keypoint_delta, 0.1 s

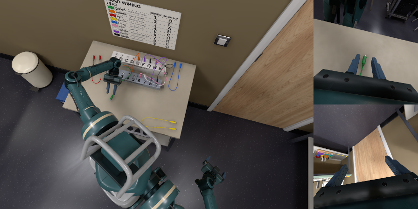R 387 1245 91, 52 71 48, -68 0 73, 110. L -271 1279 569, -20 71 -68, -96 0 28, 34. Base. Camera 1344, 3 93 35, 100 -3 0

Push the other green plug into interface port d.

R500500500 L500524494501500501489500501 B500500500
